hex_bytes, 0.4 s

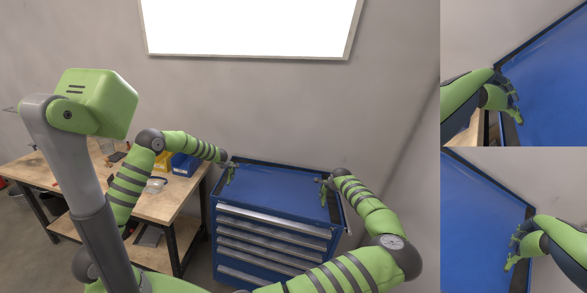R 516 742 778, -1 100 -3, 34 3 94, 33, tips 15 17 147, 23 65 144, 6 65 144. L 49 739 947, 1 100 1, -34 1 -94, 33, tips 15 -17 147, 23 -65 143, 6 -65 143. Camera 1761, 0 48 88, 100 1 0

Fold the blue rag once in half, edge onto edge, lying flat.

7DE69D88B83E7F87ECB7B8008008008008008008008008007EF99C8967717FE7E2B93800800800800800800800800800
